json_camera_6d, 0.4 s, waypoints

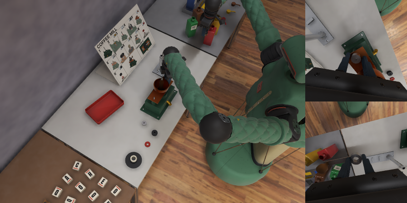R 308 -411 1586, -4 51 86, -51 73 -46, 34. L 82 -127 1524, -5 51 86, 24 84 -48, 36. Camera 1384, 4 -51 -86
{"right": {"position": [0.308, -0.411, 1.586], "rotation": [0.860, 0.457, -0.227, -0.508, 0.729, -0.458], "gripper": 0.034}, "left": {"position": [0.082, -0.127, 1.524], "rotation": [0.969, -0.186, 0.164, 0.243, 0.843, -0.480], "gripper": 0.036}}

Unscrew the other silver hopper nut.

{"right": {"position": [0.308, -0.412, 1.586], "rotation": [0.860, 0.457, -0.226, -0.508, 0.730, -0.457], "gripper": 0.000}, "left": {"position": [0.083, -0.128, 1.525], "rotation": [0.963, -0.204, 0.174, 0.264, 0.838, -0.477], "gripper": 0.000}}
